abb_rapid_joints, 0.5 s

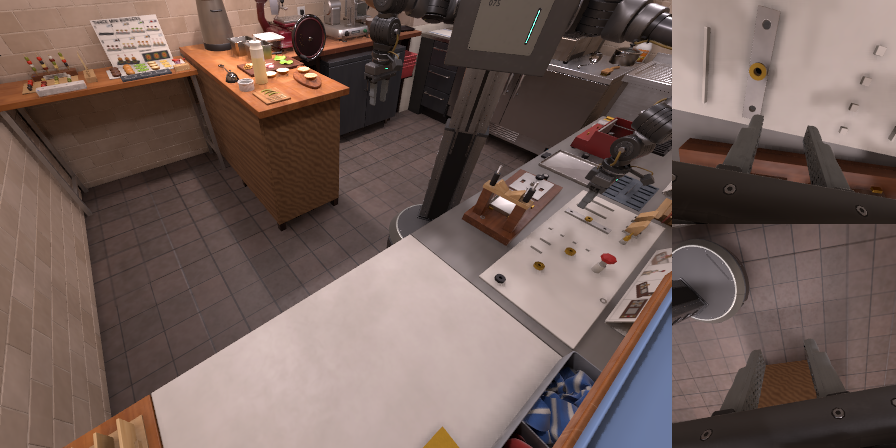R joints 113 53 -112 124 -80 9 96, 432 -350 1183, 0 0 -100, 89 -45 0, 42. L joints 85 55 -123 103 -55 -10 15, 429 415 959, -1 0 -100, 86 -50 0, 43. Torso joints 934. Base. Camera 1437 -86 1580, -65 -27 -71, -39 92 0
T_ROB_R: MoveAbsJ [112.5,53.5,-111.8,124.4,-79.5,9.0,95.7], vmax, fine, tool0;
T_ROB_R: g_MoveTo 41.5;
T_ROB_L: MoveAbsJ [84.9,55.4,-122.5,103.3,-54.7,-10.3,15.1], vmax, fine, tool0;
T_ROB_L: g_MoveTo 42.5;
Set_torso [933.8];
Set_base [0.0,0.0,0.0];

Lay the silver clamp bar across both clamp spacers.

T_ROB_R: MoveAbsJ [112.3,53.6,-111.9,124.3,-79.4,8.7,95.5], vmax, fine, tool0;
T_ROB_L: MoveAbsJ [77.8,59.2,-123.5,95.4,-46.8,-9.7,3.6], vmax, fine, tool0;
Set_torso [935.2];
